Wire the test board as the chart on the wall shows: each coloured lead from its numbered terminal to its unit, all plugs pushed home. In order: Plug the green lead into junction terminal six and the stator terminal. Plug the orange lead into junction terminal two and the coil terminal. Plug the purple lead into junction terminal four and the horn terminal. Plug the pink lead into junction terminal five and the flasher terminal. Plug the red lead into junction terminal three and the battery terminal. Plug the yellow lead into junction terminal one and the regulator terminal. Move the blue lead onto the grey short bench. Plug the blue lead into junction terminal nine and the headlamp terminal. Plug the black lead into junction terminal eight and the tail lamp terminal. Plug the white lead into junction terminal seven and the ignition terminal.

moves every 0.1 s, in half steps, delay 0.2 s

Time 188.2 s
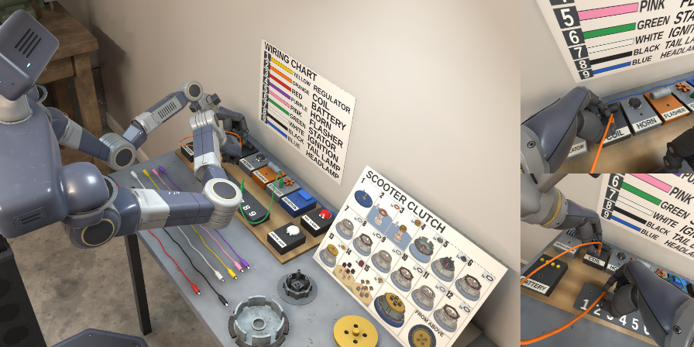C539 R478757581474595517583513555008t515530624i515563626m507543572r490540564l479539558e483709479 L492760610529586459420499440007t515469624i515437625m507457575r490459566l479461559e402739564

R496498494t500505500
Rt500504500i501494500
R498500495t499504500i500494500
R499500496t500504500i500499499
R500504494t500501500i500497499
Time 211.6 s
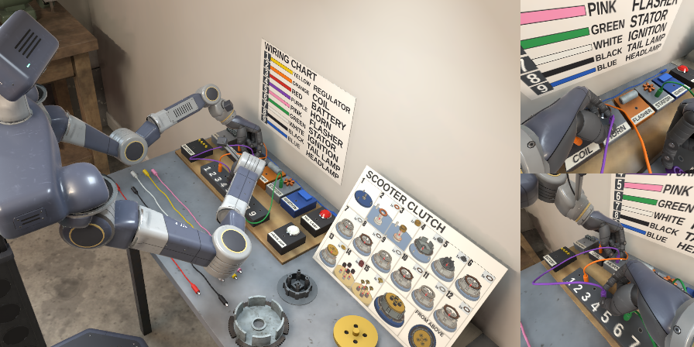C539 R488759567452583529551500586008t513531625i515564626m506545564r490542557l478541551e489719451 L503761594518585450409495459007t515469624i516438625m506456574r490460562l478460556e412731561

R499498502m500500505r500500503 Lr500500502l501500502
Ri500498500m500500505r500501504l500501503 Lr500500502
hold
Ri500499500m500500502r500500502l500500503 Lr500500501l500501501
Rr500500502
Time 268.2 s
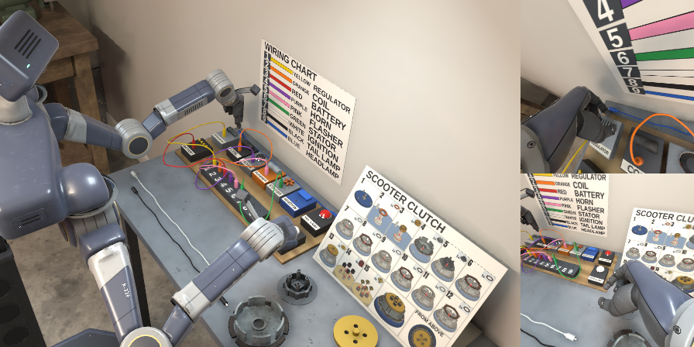C539 R512733478468583545581500559007t515531625i515563625m506544575r490541567l479539559e458714383 L492751628514599499486500401008t515469625i515437626m506457574r490460566l479461560e417725562

hold
B504500500
B513500500
B523500500
B525500500
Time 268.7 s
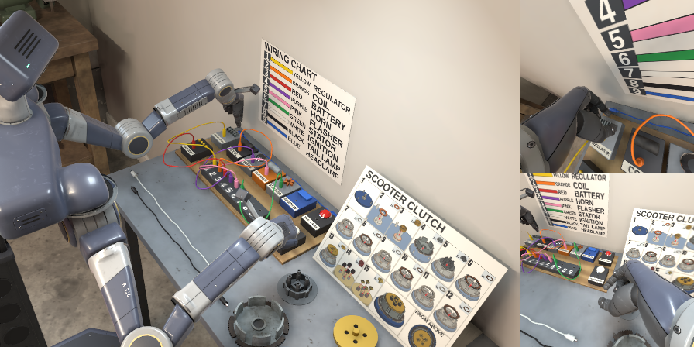C539 R513733479468583545581500559007t515531625i515563625m506544575r490541567l479539559e458714384 L492750628514599499486501401008t515469625i515437626m506457574r490460566l479461560e417725563

B518501500
hold
hold
hold
hold
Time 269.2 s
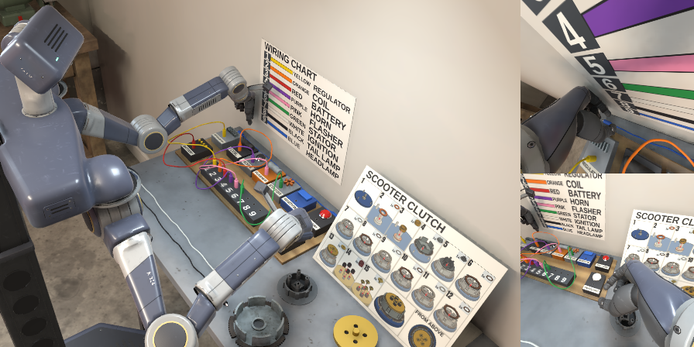C539 R521733485467583544581500559007t515531625i515563625m506544575r490541567l479539559e466714389 L501752635513599498486500401007t515469625i515437626m506457574r490460566l479461560e425725568

hold
hold
hold
hold
hold
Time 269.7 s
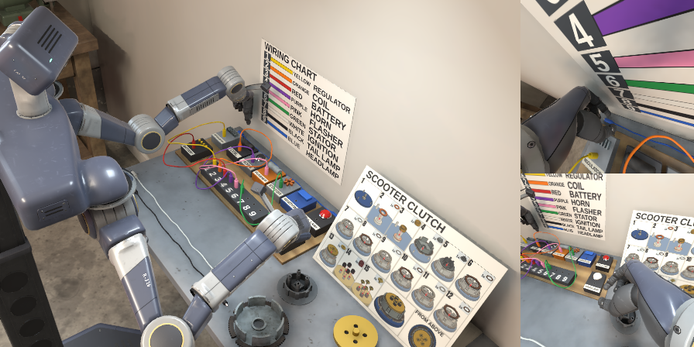C539 R520733485467583545581500559007t515531625i515563625m506544575r490541567l479539559e466714389 L500751634514599498486500401007t515469625i515437626m506457574r490460566l479461560e425725568

hold
L497540501t500494500i501507500
L497576501
L497580501t500494499
L499558502t500495498i501506498m500500499
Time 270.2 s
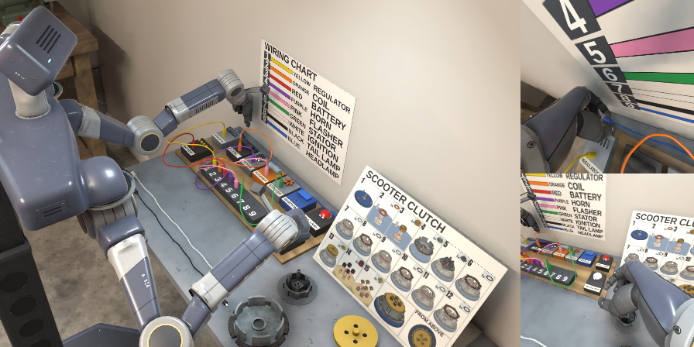C539 R520733484468583545581500559007t515531625i515563625m506544575r490541567l479539559e466714389 L500757634514599498486500401004t515467625i515440626m506457574r490460566l479461560e424726568

L498546499t500498500i500501500m501500500
L498540499
L498530499
L496520499
L494514500
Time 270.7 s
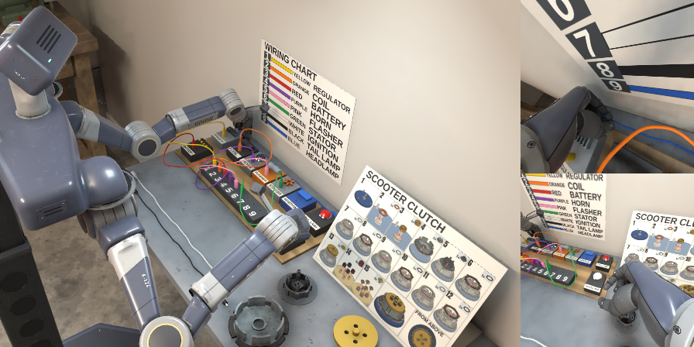C539 R520733484468583545581500559007t515531625i515563625m506544575r490541567l479539559e466714389 L500772634514599498486500401000t515462624i516444626m507457574r490460566l479461560e422730567

L492510504i500500499m499500500
L487506513t498503500
L480504521498498499500t497503500
L476506532499494497500t496503500
L474506538499490497500
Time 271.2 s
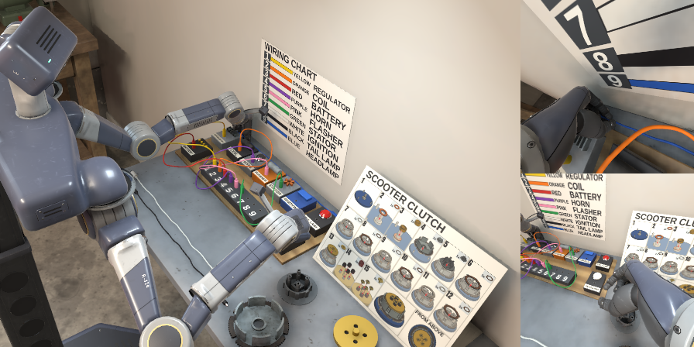C539 R520733484468583545581500559007t515531625i515563625m506544575r490541567l479539559e466714389 L499774635514599499486501401000t517461624i516445625m506457574r490460566l479461560e421730567

L473508537499490496500t496501500
L474508538499492496500t496500500
L472508539t496498500
L471506535500498500500
L478500522t496496499
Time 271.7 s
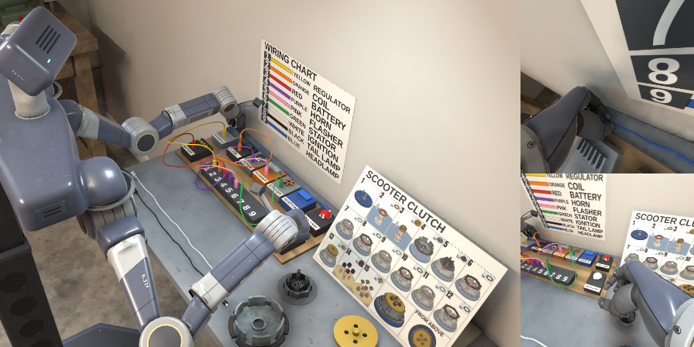C539 R520733484468583545581500559007t515531625i515563625m506544575r490541567l479539559e466714389 L494774645518598499493500400000t516466625i516445625m506457574r490460566l479461560e419729571

L487494508
L491480501499502502500t498497499
L489466501501504503500
L475452519502510505500t501500500
L461452535500514506500t502501500
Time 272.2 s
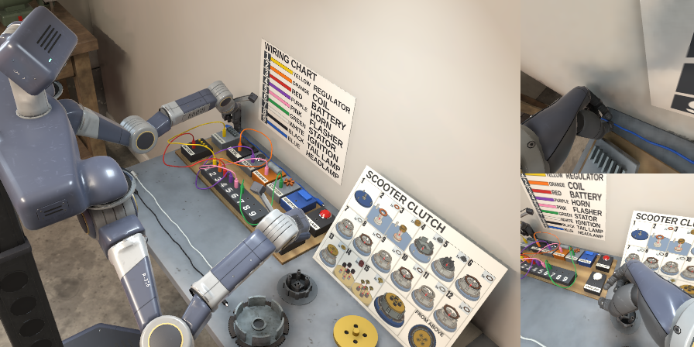C539 R520733484467583545581500559007t515531625i515563625m506544575r490541567l479539559e466714389 L490771649517599498493500400000t512462624i516445625m506457574r490460566l479461560e418729573

L471468530
L488490511t502501500
hold
L499498497
hold
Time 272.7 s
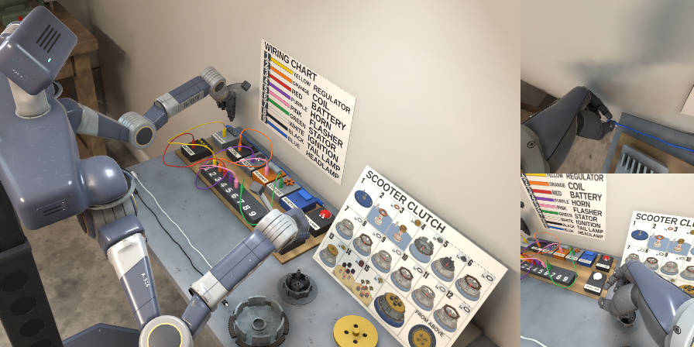C539 R520733484468583545581500559007t515531625i515563625m506544575r490541567l479539559e466714389 L485763654514599498486500401000t515462624i516445625m506457574r490460566l479461560e417728576

hold
L494496500503508497500t500509500i499491500
L490494499504514493500
L484494499506522487500
L480498502507528485500
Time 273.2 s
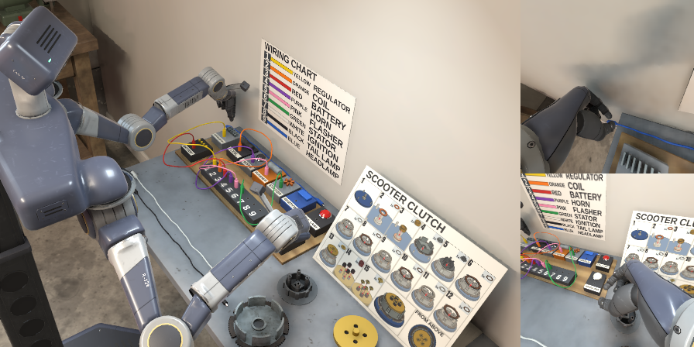C539 R520733484468583545581500559007t515531625i515563625m506544575r490541567l479539559e466714389 L484763654515599499482501402002t515466624i516441625m506457574r490460566l479461560e416729576

L477504507508530484500
L478510507508530484500
L480514508510530484500
L482516511510530484500
L483520511508530484500
